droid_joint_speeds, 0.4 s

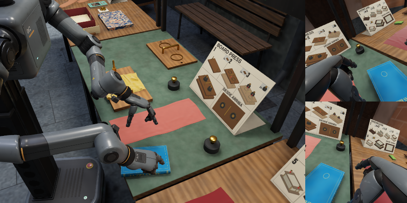R joints -8 64 -8 107 59 -43 27, 524 -409 134, 2 28 -96, 100 -8 0, 71, tips 17 -13 122, 29 105 124, 6 44 75, -13 41 67. L joints 44 5 -72 84 5 -75 98, 518 -189 133, 3 -27 -96, -99 -11 0, 83, tips 17 13 122, 29 -106 124, 6 -68 115, -15 -75 119. Torso joints 783. Base. Camera 511 -953 899, 5 76 -65, 100 -8 -1

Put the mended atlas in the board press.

[0.00, 0.00, 0.00, 0.00, 0.00, 0.00, 0.00, 0.26, 0.000, 0.000, 0.000, 0.000, 0.000, 0.000, 0.000, 0.000, 0.000, 0.000, 0.000, 0.000, 0.00, 0.00, 0.00, 0.00, 0.00, 0.00, 0.00, 0.25, 0.000, 0.000, 0.000, 0.000, 0.000, 0.000, 0.000, 0.010, -0.047, 0.000, 0.015, -0.076, 0.000, 0.000, 0.000, 0.000]
